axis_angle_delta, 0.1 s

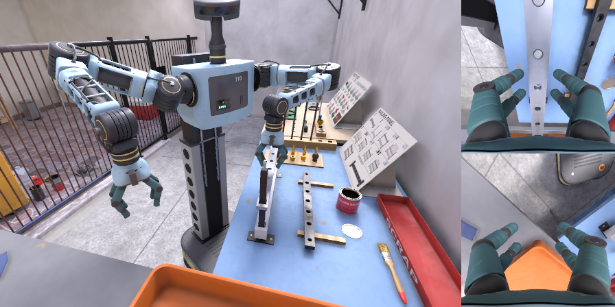R 272 -459 230, 0 1 -100, 18 98 1, 59, tips 19 -38 131, 19 37 131, -19 37 131, -19 -37 131. L 315 26 178, 1 -4 -100, 83 56 -1, 43, tips 19 30 131, 19 -29 130, -19 -29 130, -19 29 131. Base. Camera 784 -570 618, -67 57 -47, 66 75 -3

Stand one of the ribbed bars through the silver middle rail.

right position: 0.0 0.0 0.0; rotation: -0.94 -0.34 -0.01 0.1; gripper: 5.9; thumb: 0.0 0.0 0.0; index: 0.0 0.0 0.0; middle: 0.0 0.0 0.0; ring: 0.0 0.0 0.0
left position: 0.0 -0.1 3.6; rotation: 0.81 0.57 -0.15 0.1; gripper: 3.8; thumb: 0.0 -0.4 0.1; index: 0.0 0.3 0.1; middle: 0.0 0.3 0.1; ring: 0.0 -0.4 0.1
base: 0.0 0.0 0.0
